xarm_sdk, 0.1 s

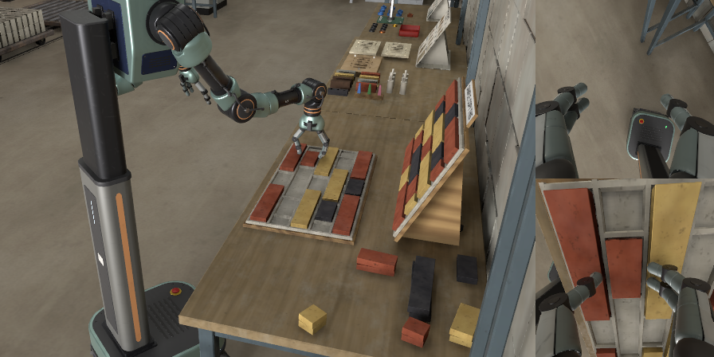R 574 -205 910, 0 0 -100, 62 -78 0, 62, tips 0 -40 145, 12 39 146, -12 39 146. L 400 291 1010, 39 14 -91, 16 -98 -8, 102, tips 0 60 146, 12 -59 147, -12 -59 147. Base. Camera -615 -1589 1791, 51 71 -48, 81 -58 0
right.set_servo_cartesian([574.1, -204.8, 910.4, -179.9, -0.1, 38.5])
right.set_gripper_position(417)
right.move_thumb(0.0, -40.0, 145.1)
right.move_index(11.5, 38.9, 146.3)
right.move_middle(-11.5, 39.1, 146.4)
left.set_servo_cartesian([400.0, 290.7, 1009.5, -174.9, -24.2, 6.9])
left.set_gripper_position(686)
left.move_thumb(0.0, 59.8, 145.8)
left.move_index(11.5, -59.3, 146.7)
left.move_middle(-11.5, -58.8, 146.7)
base.move(0.0, 0.0, 0.0)

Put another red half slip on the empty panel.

right.set_servo_cartesian([572.9, -208.4, 926.3, -179.9, -0.1, 38.5])
right.set_gripper_position(440)
right.move_thumb(0.0, -41.7, 145.1)
right.move_index(11.5, 40.6, 146.3)
right.move_middle(-11.5, 40.8, 146.4)
left.set_servo_cartesian([399.9, 290.7, 1009.6, -174.9, -24.2, 6.9])
left.set_gripper_position(687)
left.move_thumb(0.0, 59.3, 145.4)
left.move_index(11.5, -58.9, 146.7)
left.move_middle(-11.5, -59.4, 147.2)
base.move(0.0, 0.2, 0.0)
